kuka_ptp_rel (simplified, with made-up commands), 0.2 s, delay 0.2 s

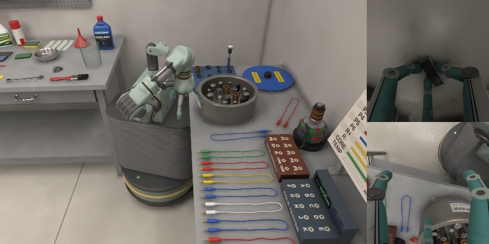R joints 166 51 -118 98 -111 161 67, 289 -319 985, 0 0 -100, 0 100 0, 142, tips 0 -82 147, 71 41 147, -71 41 147. L joints 4 34 -64 38 -120 22 -16, 157 418 13, 0 0 -100, 97 -24 0, 28, tips 0 26 144, 17 -10 143, -17 -10 143. Torso joints 8. Base. Camera 576 -1293 1707, -23 75 -63, 96 27 -2

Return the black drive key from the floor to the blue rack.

L: PTP_REL {A1 -0.71, A2 1.92, A3 0.28, A4 4.28, A5 -5.26, A6 1.47, A7 5.15}
L: GRIP(54.0)
L: SET_thumb({thumb_x 0.0, thumb_y -0.3, thumb_z -0.5})
L: SET_index({index_x -1.5, index_y 0.1, index_z -0.6})
L: SET_middle({middle_x 1.5, middle_y 1.0, middle_z -0.5})
